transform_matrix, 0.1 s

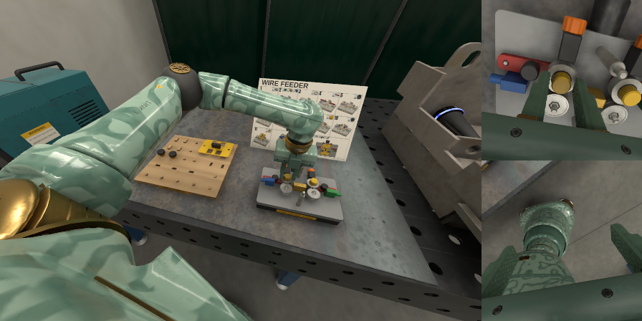R 335 -195 333, 0 0 -100, 0 -100 0, 110. L 520 118 91, 0 -1 -100, 35 -94 1, 28. Base. Head 35 44. Camera 147 47 494, 59 41 -70, 57 -82 0
right matrix: 1.000 0.000 -0.001 0.335 0.000 -1.000 0.000 -0.195 -0.001 0.000 -1.000 0.333; gripper: 0.110
left matrix: 0.936 0.353 0.002 0.520 0.353 -0.936 -0.005 0.118 0.000 0.005 -1.000 0.091; gripper: 0.028
base: 0.000 0.000 0.000
head: 0.611 0.769

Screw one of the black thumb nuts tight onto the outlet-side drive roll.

right matrix: 1.000 0.000 -0.001 0.334 0.000 -1.000 0.000 -0.195 -0.001 0.000 -1.000 0.333
left matrix: 0.932 0.361 0.001 0.519 0.361 -0.932 -0.005 0.120 -0.001 0.005 -1.000 0.104
